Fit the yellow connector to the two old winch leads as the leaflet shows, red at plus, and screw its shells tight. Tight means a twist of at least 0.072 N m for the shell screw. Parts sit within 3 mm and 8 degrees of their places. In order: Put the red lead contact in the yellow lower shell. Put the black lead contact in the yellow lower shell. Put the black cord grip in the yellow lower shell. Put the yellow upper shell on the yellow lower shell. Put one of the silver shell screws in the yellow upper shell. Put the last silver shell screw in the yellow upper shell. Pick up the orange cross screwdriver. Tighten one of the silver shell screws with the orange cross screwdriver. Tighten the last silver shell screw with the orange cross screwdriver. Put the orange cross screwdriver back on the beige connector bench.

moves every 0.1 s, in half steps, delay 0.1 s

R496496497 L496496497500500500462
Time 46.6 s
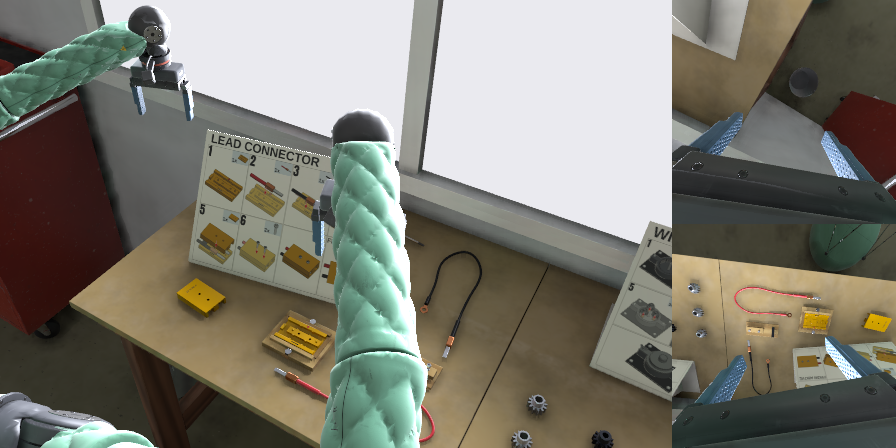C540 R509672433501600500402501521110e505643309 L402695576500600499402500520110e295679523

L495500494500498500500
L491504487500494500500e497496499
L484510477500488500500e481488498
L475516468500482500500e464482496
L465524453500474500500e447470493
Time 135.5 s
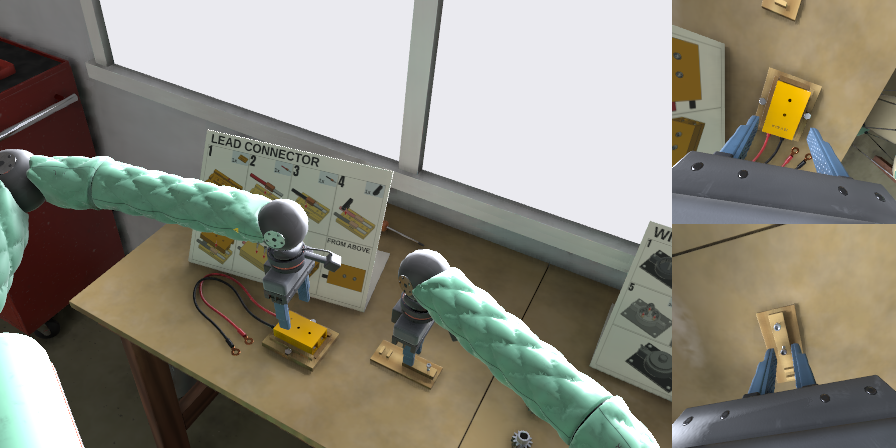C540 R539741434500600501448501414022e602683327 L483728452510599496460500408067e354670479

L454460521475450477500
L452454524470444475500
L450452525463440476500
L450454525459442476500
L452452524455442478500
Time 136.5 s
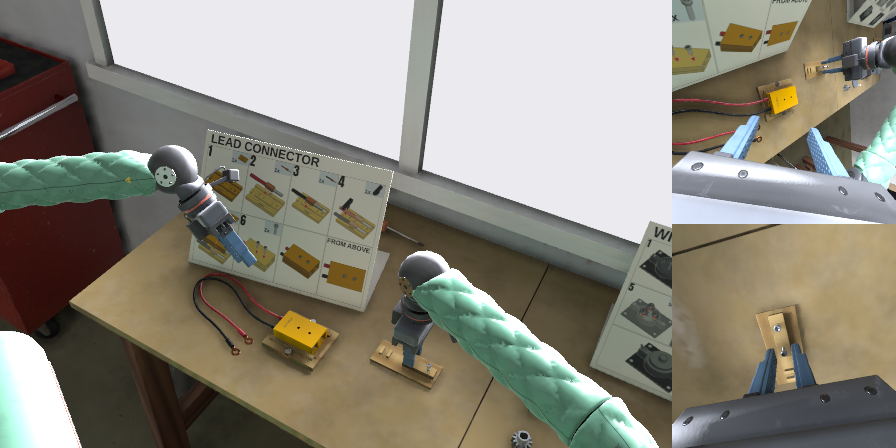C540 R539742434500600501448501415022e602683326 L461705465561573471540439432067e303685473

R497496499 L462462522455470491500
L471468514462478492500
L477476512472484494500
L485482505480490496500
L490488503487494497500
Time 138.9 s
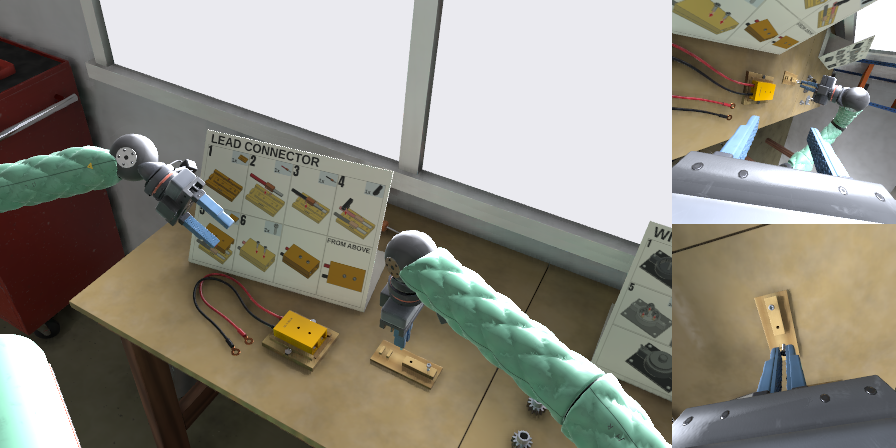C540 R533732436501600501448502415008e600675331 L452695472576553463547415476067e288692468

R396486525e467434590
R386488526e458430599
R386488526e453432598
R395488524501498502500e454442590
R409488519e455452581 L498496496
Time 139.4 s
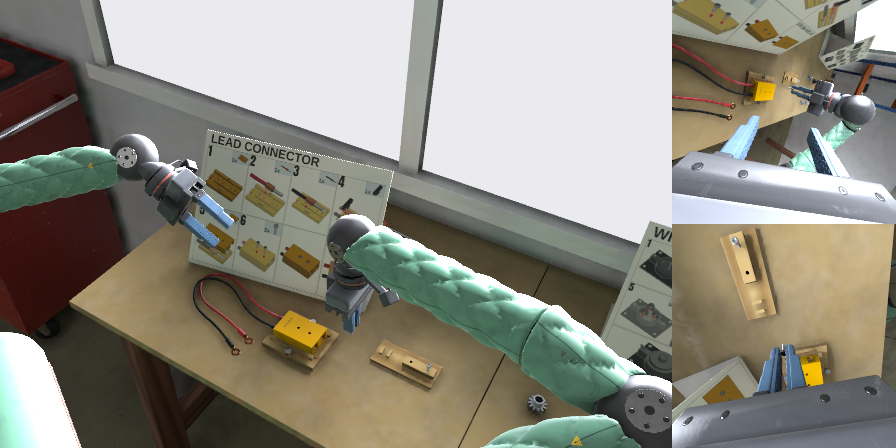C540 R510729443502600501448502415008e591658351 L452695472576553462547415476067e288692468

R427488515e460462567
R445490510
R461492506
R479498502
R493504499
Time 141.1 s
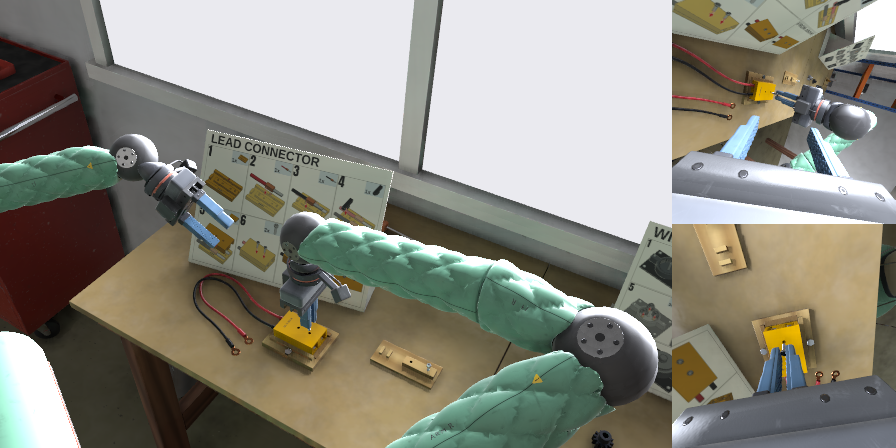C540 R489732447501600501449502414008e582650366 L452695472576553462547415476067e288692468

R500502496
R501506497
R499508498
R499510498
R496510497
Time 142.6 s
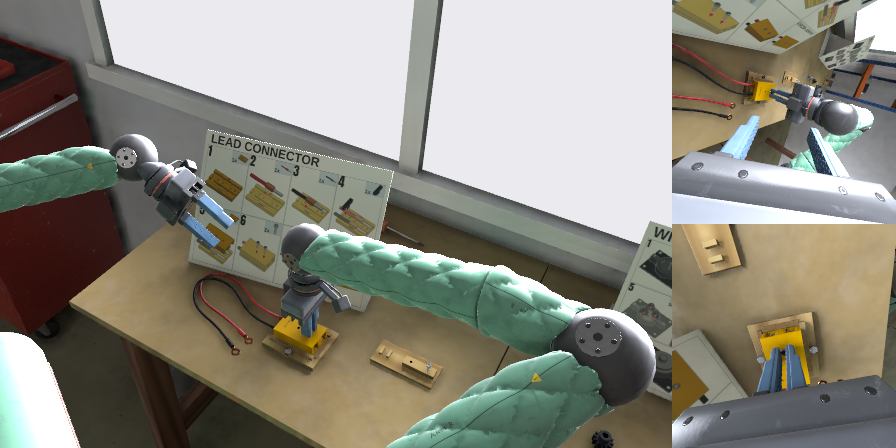C540 R490738447501600501449502414008e583652368 L452695472576553462547415476067e288692468

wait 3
R497498499500500500514
R497498499500500500512
R499496498
hold
hold
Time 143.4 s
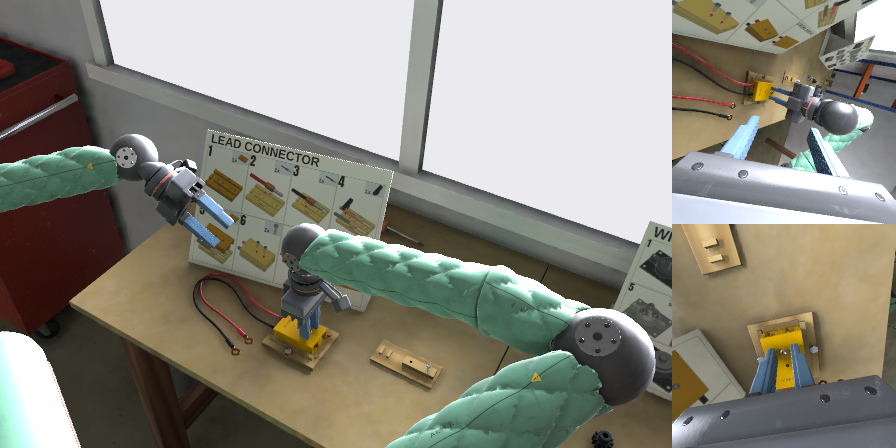C540 R489738447501600501449501414020e583652368 L452695472576553462547415476067e288692468

hold
hold
R499488498
R499476498
R503462496
R508450494
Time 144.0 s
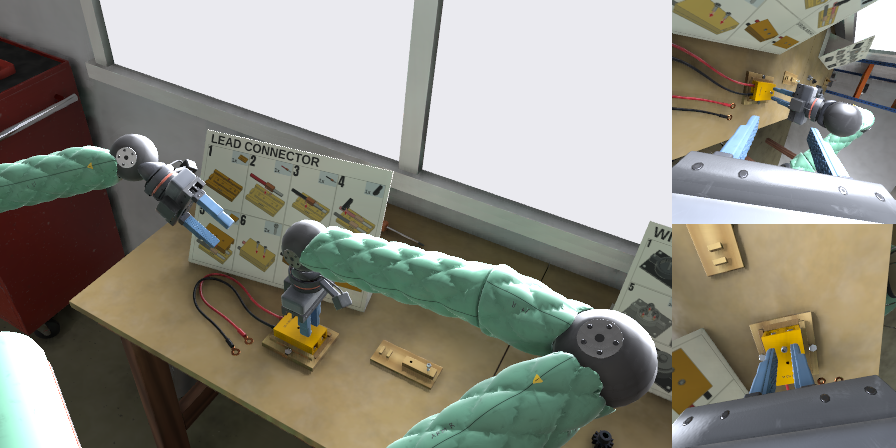C540 R490735447501600501449502414020e583651367 L452695472576553462547415476067e288692468

R520454490
R534468487
R552482483e527530464
R565488478e535540453
R580492471e539550440
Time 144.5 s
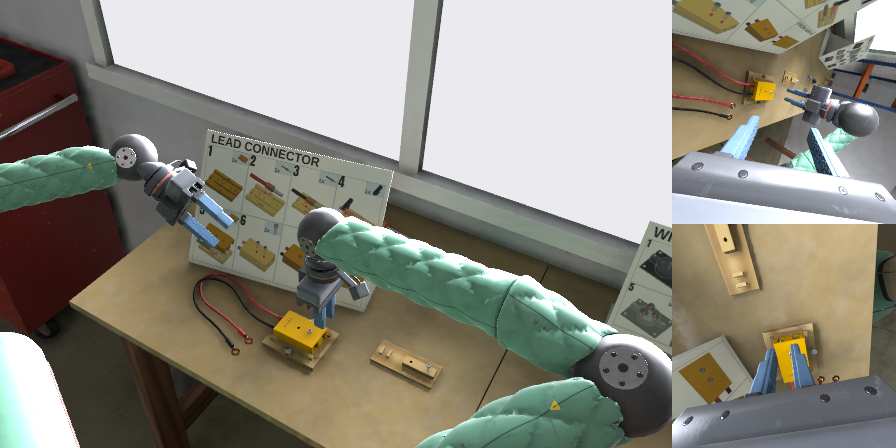C540 R497727445501600501449502414020e587652358 L452695472576553462547415476067e288692468

R593492467e540556428
R602494467e539564422
R609494468500502500500e536570421
R607496468e530570427
R602496471e524564436
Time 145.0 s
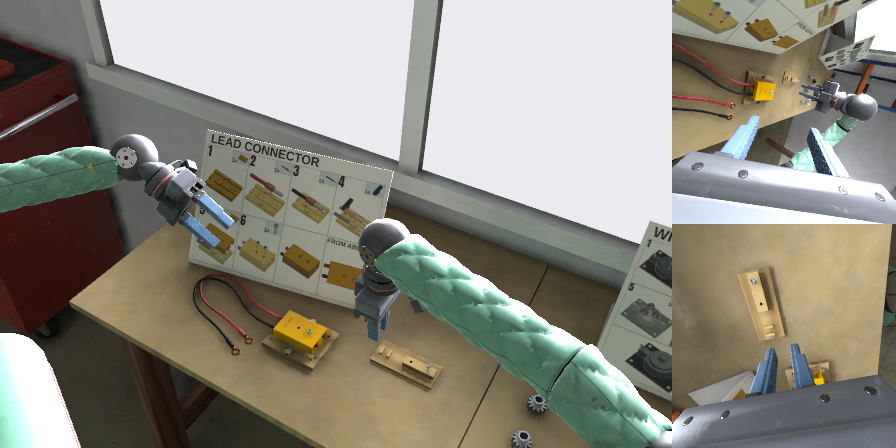C540 R524726436500600502448501414020e598669336 L452695472576553463547415476067e288692468

R588498476e518556451
R571496480e511544463
R552498483
R538500487
R522510491499500498500
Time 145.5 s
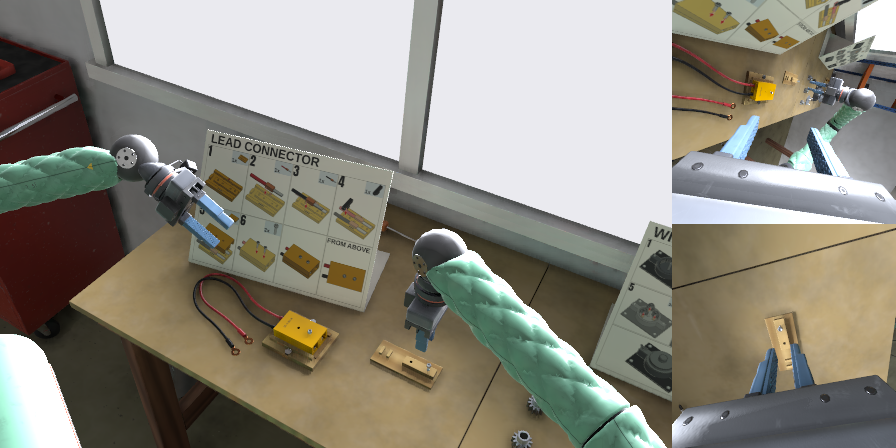C540 R543726431500600502448501415020e602684321 L452695472576553463547415476067e288693468

R510524493
R503524496
R499516498
R496508497
hold
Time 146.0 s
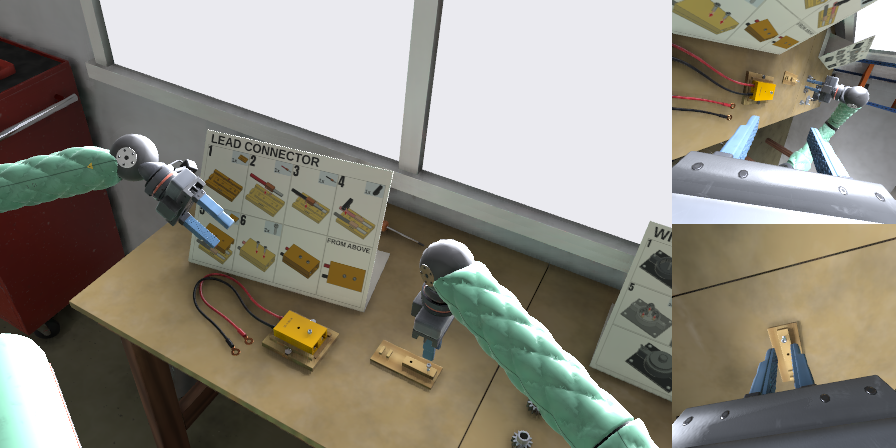C540 R546731430500600501448501414020e603688319 L452695472576553462547415476067e288692468

hold
hold
R497502499
R497510499
R497518499
R497520499
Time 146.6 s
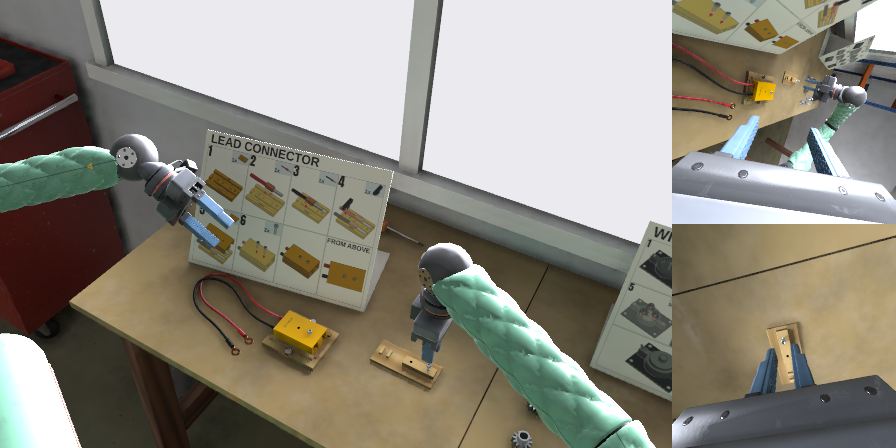C540 R546733430500600501448501415020e603688319 L452695472576553462547415476067e288692468

R497520499
R496516497
R498516496
R498514496
R501514497
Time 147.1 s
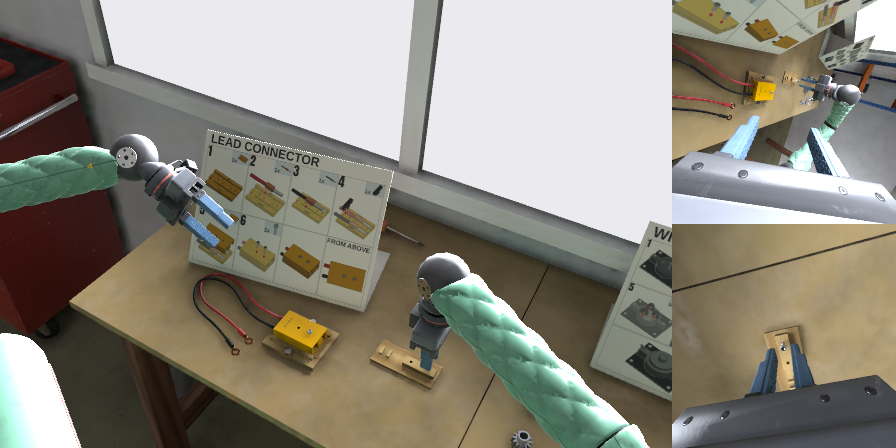C540 R546739430500600501448501415020e603690318 L452695472576553462547415476067e288692468

R502512499
R500508500
R497502499
hold
hold
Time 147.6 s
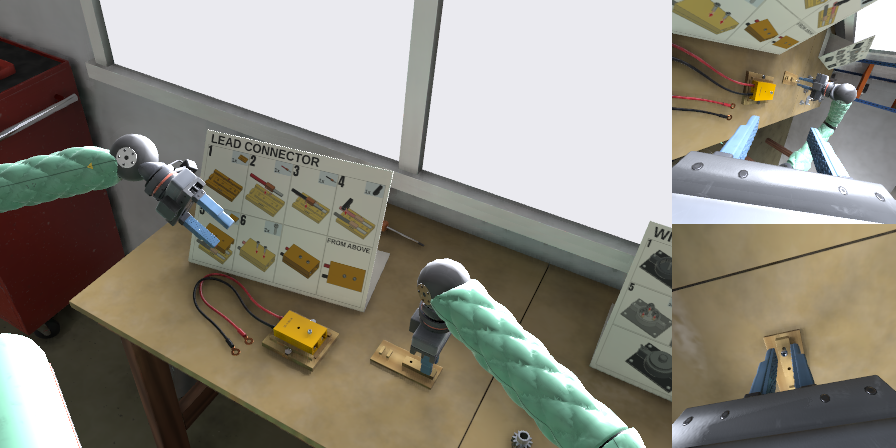C540 R546742430500600501448501415020e603691318 L452695472576553462547415476067e288692468

hold
R497498499500500500480
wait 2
R496494497
R497482499
R497470499
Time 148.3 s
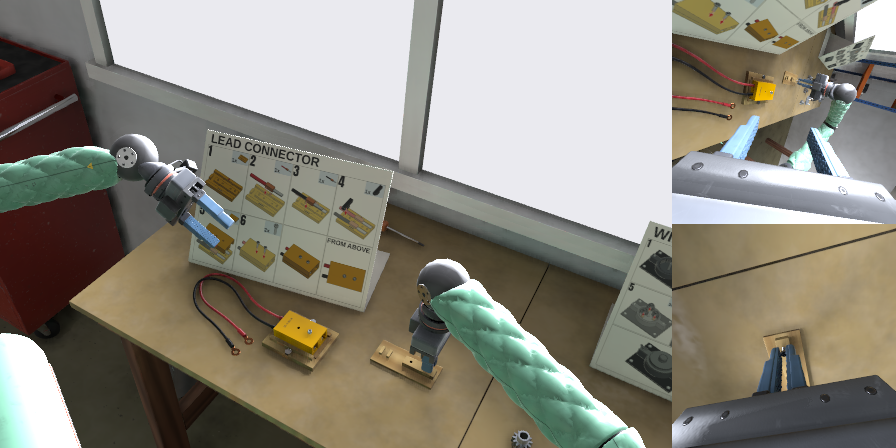C540 R546742430500600501448501415008e603690318 L452695472576553462547415476067e288692468

R490452503e498480519
R479444504
R466456508
R451472514
R430486522
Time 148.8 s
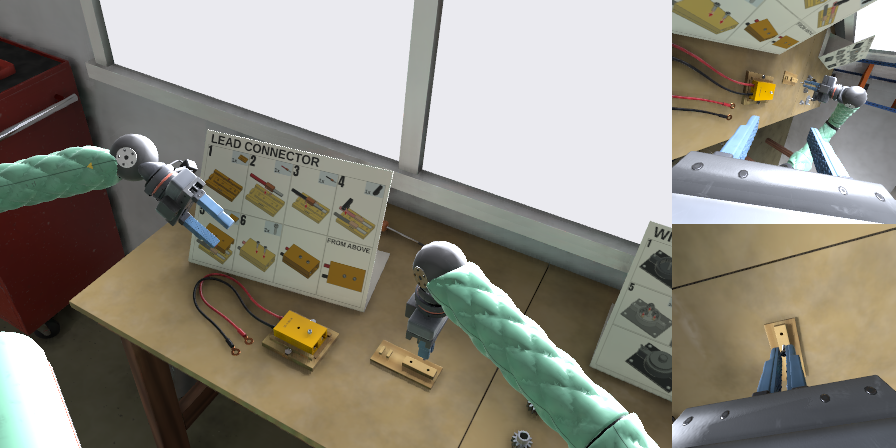C540 R544733431500600501448501415008e603685321 L452695472576553462547415476067e288692468

R415492527
R398496533e473424592
R388496536e464424603
R382494537e456422609
R378488537e447422612
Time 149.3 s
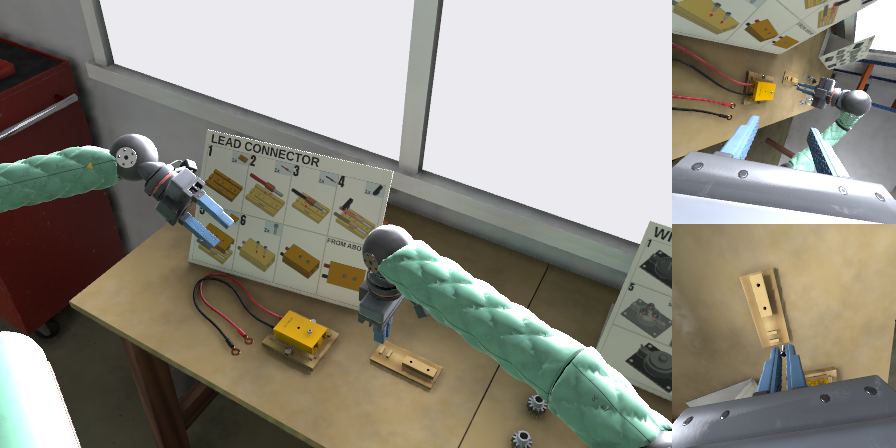C540 R521731439501600501448501415008e597668340 L452695472576553462547415476067e288692468

R385484533e446430606
R394482529e444442598
R408484526e448452584
R426490522e455468570
R447494515e465478556
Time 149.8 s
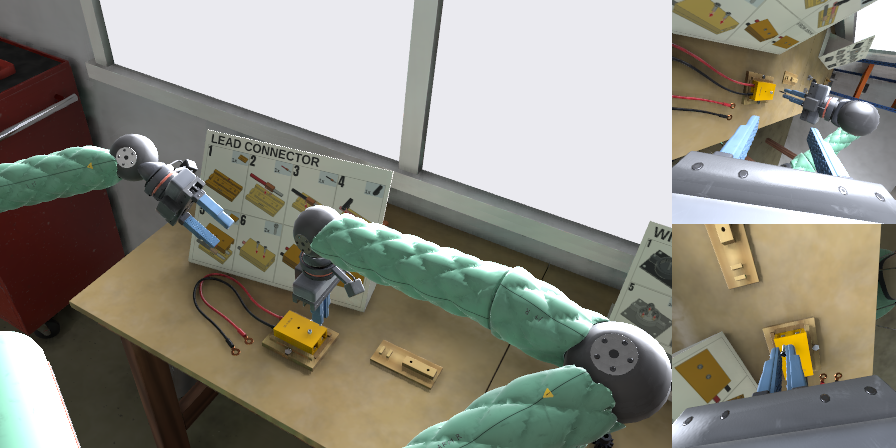C540 R493728448501600501448501414008e584650363 L452695472576553462547415476067e288692468

R466496508e477488539
R483498502e488498526
R493504499
R499510498
R499514498
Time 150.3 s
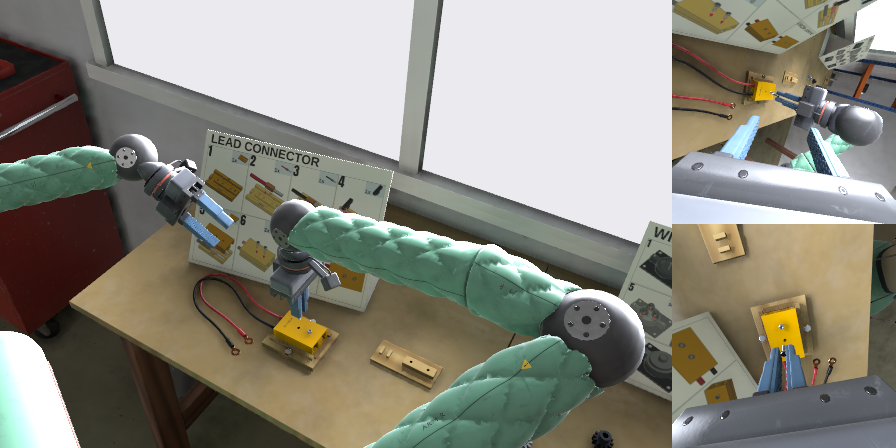C540 R485728450500600501448501415008e579646370 L452695472576553462547415476067e288692468

R499514498
R499512498
R497508499
R496504497
hold
